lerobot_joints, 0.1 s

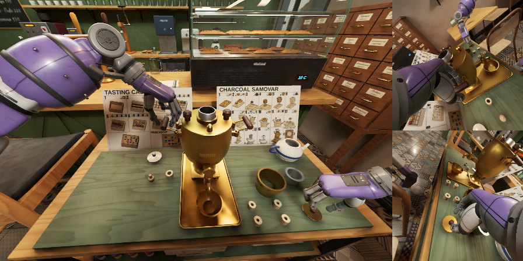R joints 132 111 -112 113 117 -63 -70, 316 -402 69, 0 0 -100, 46 89 0, 28, tips 15 26 124, 23 68 125, 6 68 126, -10 40 66. L joints 122 29 -69 77 112 -84 -46, 547 38 255, 0 0 -100, 11 99 0, 28, tips 15 -26 124, 24 -68 126, 7 -69 125, -10 -40 66. Torso joints 345. Base. Head -8 37. Camera 196 -12 478, 79 -11 -60, -14 -99 0
{"right_j1.pos": 131.9, "right_j2.pos": 110.7, "right_j3.pos": -112.4, "right_j4.pos": 113.5, "right_j5.pos": 116.7, "right_j6.pos": -62.8, "right_j7.pos": -70.3, "right_grip.pos": 29, "right_thumb_x.pos": 15.0, "right_thumb_y.pos": 25.5, "right_thumb_z.pos": 124.5, "right_index_x.pos": 23.3, "right_index_y.pos": 68.0, "right_index_z.pos": 125.4, "right_middle_x.pos": 5.8, "right_middle_y.pos": 68.1, "right_middle_z.pos": 125.5, "right_ring_x.pos": -9.8, "right_ring_y.pos": 40.2, "right_ring_z.pos": 66.1, "left_j1.pos": 121.7, "left_j2.pos": 28.8, "left_j3.pos": -69.4, "left_j4.pos": 76.7, "left_j5.pos": 112.0, "left_j6.pos": -84.5, "left_j7.pos": -45.9, "left_grip.pos": 29, "left_thumb_x.pos": 14.7, "left_thumb_y.pos": -25.6, "left_thumb_z.pos": 124.3, "left_index_x.pos": 23.8, "left_index_y.pos": -68.4, "left_index_z.pos": 125.5, "left_middle_x.pos": 6.6, "left_middle_y.pos": -68.6, "left_middle_z.pos": 124.9, "left_ring_x.pos": -10.3, "left_ring_y.pos": -40.0, "left_ring_z.pos": 66.0, "t1.pos": 344.5, "forward.pos": 0.0, "left.pos": 0.0, "turn_left.pos": 0.0, "pan.pos": -8.0, "tilt.pos": 37.1}

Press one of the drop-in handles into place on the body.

{"right_j1.pos": 131.9, "right_j2.pos": 110.7, "right_j3.pos": -112.5, "right_j4.pos": 113.4, "right_j5.pos": 116.7, "right_j6.pos": -62.8, "right_j7.pos": -70.4, "right_grip.pos": 29, "right_thumb_x.pos": 15.1, "right_thumb_y.pos": 25.6, "right_thumb_z.pos": 124.5, "right_index_x.pos": 23.4, "right_index_y.pos": 68.1, "right_index_z.pos": 126.1, "right_middle_x.pos": 5.8, "right_middle_y.pos": 68.1, "right_middle_z.pos": 125.6, "right_ring_x.pos": -9.8, "right_ring_y.pos": 40.2, "right_ring_z.pos": 66.2, "left_j1.pos": 121.8, "left_j2.pos": 28.7, "left_j3.pos": -69.4, "left_j4.pos": 76.7, "left_j5.pos": 112.0, "left_j6.pos": -84.5, "left_j7.pos": -45.9, "left_grip.pos": 21, "left_thumb_x.pos": 14.7, "left_thumb_y.pos": -29.6, "left_thumb_z.pos": 124.3, "left_index_x.pos": 23.8, "left_index_y.pos": -62.4, "left_index_z.pos": 125.5, "left_middle_x.pos": 6.6, "left_middle_y.pos": -64.6, "left_middle_z.pos": 124.9, "left_ring_x.pos": -10.3, "left_ring_y.pos": -39.8, "left_ring_z.pos": 65.4, "t1.pos": 344.6, "forward.pos": 0.0, "left.pos": 0.0, "turn_left.pos": 0.0, "pan.pos": -8.0, "tilt.pos": 37.1}
